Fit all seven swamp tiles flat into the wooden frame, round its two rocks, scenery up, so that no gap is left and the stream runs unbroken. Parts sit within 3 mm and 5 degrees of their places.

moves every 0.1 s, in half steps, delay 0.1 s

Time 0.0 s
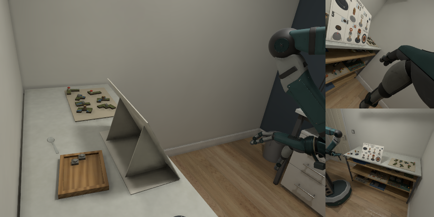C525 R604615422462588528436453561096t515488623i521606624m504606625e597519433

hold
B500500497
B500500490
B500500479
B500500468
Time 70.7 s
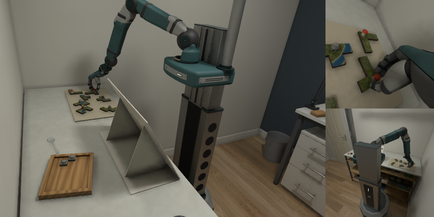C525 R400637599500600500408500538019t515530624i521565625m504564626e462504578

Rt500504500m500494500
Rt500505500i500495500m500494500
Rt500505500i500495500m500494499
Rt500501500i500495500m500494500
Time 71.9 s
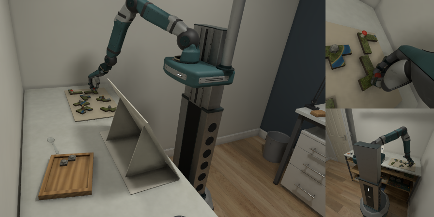C525 R400635600500600500408500538006t515536624i521559625m504556625e463503578

R500466498
R498474498
hold
R500496500
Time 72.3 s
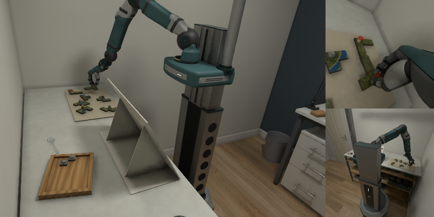C525 R400628599500600500408500538006t515536624i521559625m504555625e465498577

hold
hold
R499492494500498500500
R499486484500496500500
R498478454500490500500
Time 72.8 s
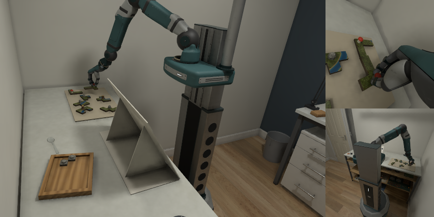C525 R400627599500600500407500538006t515536624i521559625m504555625e465497576

R496476421500484498500
R492480392500478498500
R493488373500476500500
R498492364500474500500
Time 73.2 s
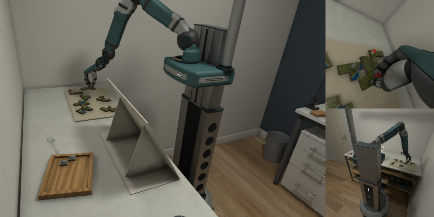C525 R399624585501600500404500528006t515536624i521559625m504555625e465492569

R501492360500472500500
R505492359500472500500t500510497
R505492359500472498500
R505492361500472498500
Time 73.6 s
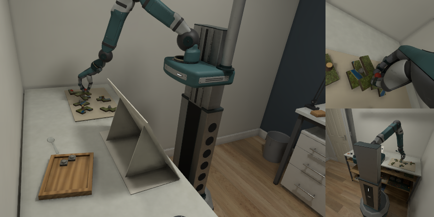C525 R400622555500600501400500507006t515536624i521559625m504555625e465489555

R505494361500470500500
R505496361500472500500
R505498359500472500500
R505498361500472500500
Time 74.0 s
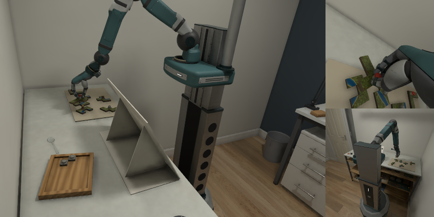C525 R400621528501600501401501486006t515536624i521558625m504555625e465488541

R505498363500472500500
R507500362500472500500
R509502360500474500500
R513504361500474500500
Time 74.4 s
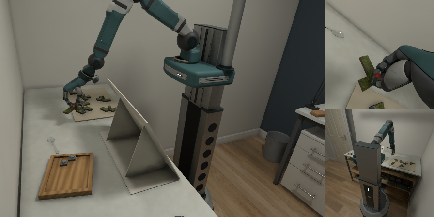C525 R401621501500600502406501467006t515536624i521558625m504555625e467490528

R518504363500474500500
R520504364498476500500
R522506362498476500500
R523508360498476500500
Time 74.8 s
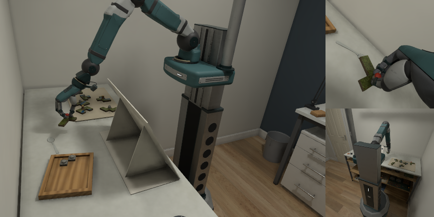C525 R404622474500600502413501451006t515536624i521558625m504555625e469494515

R525512361500476500500
R526514365500478500500
R525514369500478500500
R524514378500480500500
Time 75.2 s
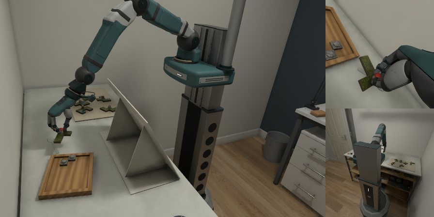C525 R408624449500600503421502438006t515536624i521558625m504555625e472502502

R522516388498484500500
R517524416498488500500
R511530447498492500500
R507530474
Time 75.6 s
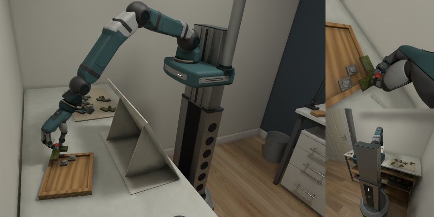C525 R413628426500600503430502429006t515536624i521558625m504555625e475512492

R504522489
hold
R500504500
hold
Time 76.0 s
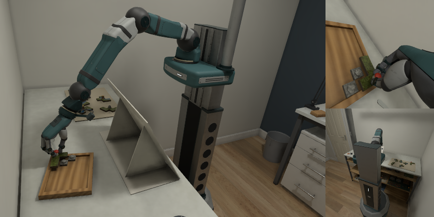C525 R413632424500600502430502428006t515536624i521558625m504555625e475517490

hold
hold
R502500500498502500500
R502502500496506499500
R502506500
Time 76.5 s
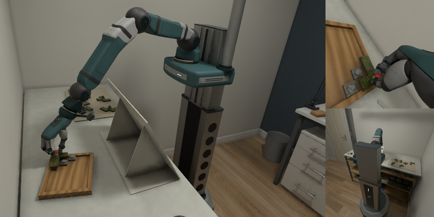C525 R413632424500600502430501429006t515536624i521558625m504555625e475517490

R502510502
R502508500
R502506500
R502506500
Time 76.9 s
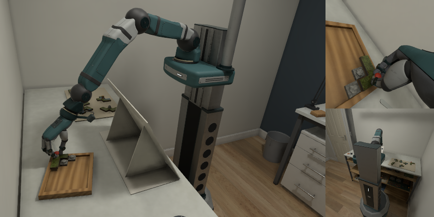C525 R414634424501600500429501430006t515536624i521558625m504555625e475518490

R502504500
R504504499500498500500
hold
R502502500
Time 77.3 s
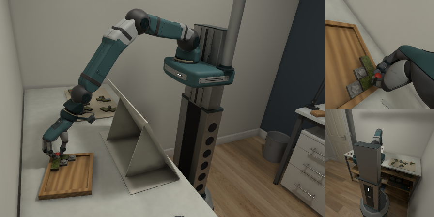C525 R414635424501600500429501430006t515536624i521558625m504555625e475518489

R500504500t499510497i499492497
R500506500
R500506500
R502504500
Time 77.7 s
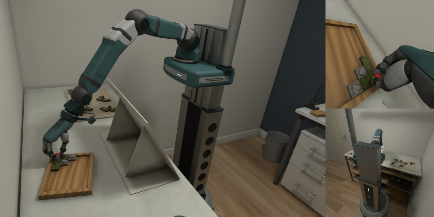C525 R414635423501600500429501430006t515536624i521558625m504555625e475519489

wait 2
R500500500t500505499i500496499m500498500
R502500500t501500500i500500501m500499500
Rt500498500i500502500m500502500
Rt500496500i500504500m500505500
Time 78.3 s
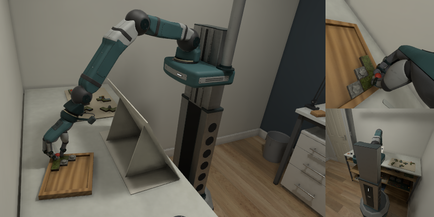C525 R414635423501600500429501430006t514536625i521559626m504555626e475519489

Rt500490500i500511500m500514500
R500498500t500488499i500513499m501514499
R498490502t501489499i500512499m501513499
R496480503t501496500i500506500m500504500
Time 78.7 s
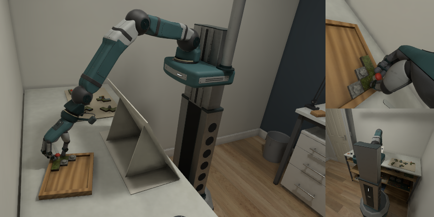C525 R415635423501600500429501430025t514527624i521567625m504567625e475519489

R483470509500504500500t500501501i500498501m500499501
R465468521500506500500i500495501m500497501
R438476540500512500500t500502500m500497500
R419484559500516500500
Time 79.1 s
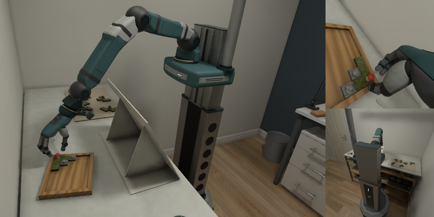C525 R413631425501600500428501431033t515524625i521572625m504571625e475516491

R415492583500520500500
R421494600500520500500
R435498613500520500500
R453502620500520502500
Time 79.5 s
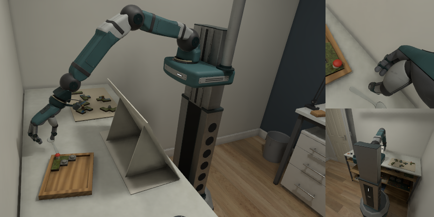C525 R396628440501600500419501441028t515525624i521568626m504568625e468515499

R476502624500518500500
R496498625500518500500
R515496625500518500500
R529498627500518500500
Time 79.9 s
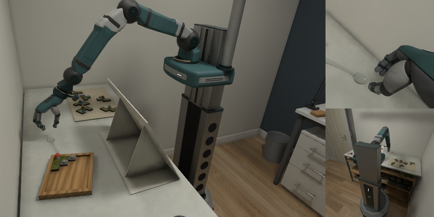C525 R390628465500600500412500452028t515525624i521568626m504568625e464509509

R541502625502516500500
R549504621502516500500
R560504617502516500500
R570502615500518498500
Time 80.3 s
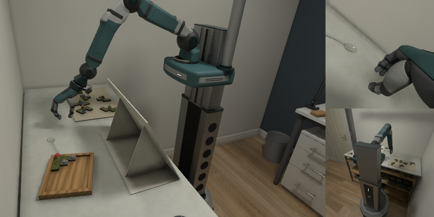C525 R398628489500600500407500463028t515525624i521568626m504568625e464499520

R576502614500518498500
R573502613502518500500
R575502612502518500500
R579502612502520498500
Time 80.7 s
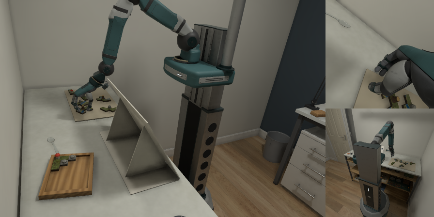C525 R413628512500600499403499475028t515525624i521568626m504568625e465492530

R581500607502522498500
R577502600502522500500
R566508583500520500500
R552516564500516500500
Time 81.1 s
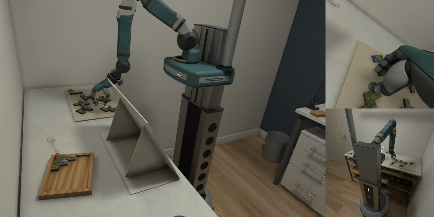C525 R427628530500600500401500488028t515525624i521568626m504568625e466488540

R532516541502510498500
R514512522
R504508509
hold
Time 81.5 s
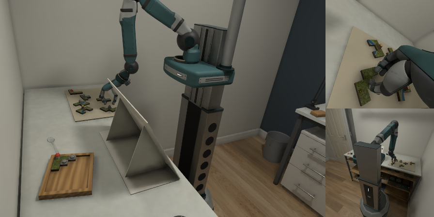C525 R437631542500600500400500498028t515525624i521568626m504568625e464490546

hold
hold
R500504500
R500508500
R498516500
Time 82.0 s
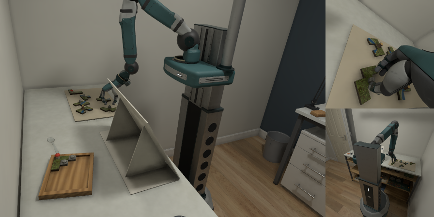C525 R437632542500600500400500498028t515525624i521568626m504568625e463491546

R496520503
R498518502
R500512500
hold
